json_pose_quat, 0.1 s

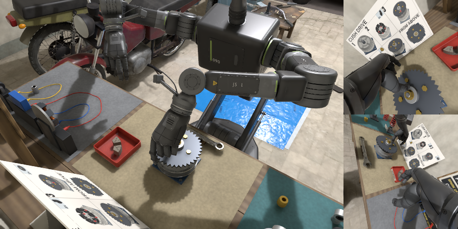R 475 -232 192, 0 0 -100, 71 70 0, 59, tips 15 10 124, 24 83 125, 6 84 125, -10 40 66, -21 39 59. L 632 71 128, 0 1 -100, -100 1 0, 41, tips 17 -10 125, 15 -89 126, 6 -44 74, -10 -40 66, -21 -39 59. Base. Camera 976 348 713, -57 -42 -70, -59 81 0
{"right": {"position": [0.475, -0.232, 0.192], "rotation": [0.001, 0.387, 0.922, 0.001], "gripper": 0.059, "thumb": [0.015, 0.010, 0.124], "index": [0.024, 0.083, 0.125], "middle": [0.006, 0.084, 0.125], "ring": [-0.010, 0.040, 0.066], "little": [-0.021, 0.039, 0.059]}, "left": {"position": [0.632, 0.071, 0.128], "rotation": [0.001, -0.703, 0.712, 0.003], "gripper": 0.041, "thumb": [0.017, -0.010, 0.125], "index": [0.015, -0.089, 0.126], "middle": [0.006, -0.044, 0.074], "ring": [-0.010, -0.040, 0.066], "little": [-0.021, -0.039, 0.059]}, "base": [0.000, 0.000, 0.000]}

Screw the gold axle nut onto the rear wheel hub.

{"right": {"thumb": [0.016, 0.009, 0.124], "index": [0.024, 0.084, 0.125], "little": [-0.021, 0.039, 0.060]}, "left": {"position": [0.625, 0.065, 0.128], "rotation": [0.001, -0.703, 0.711, 0.003], "gripper": 0.047, "thumb": [0.015, -0.004, 0.124], "index": [0.015, -0.090, 0.126], "middle": [0.006, -0.043, 0.073]}}
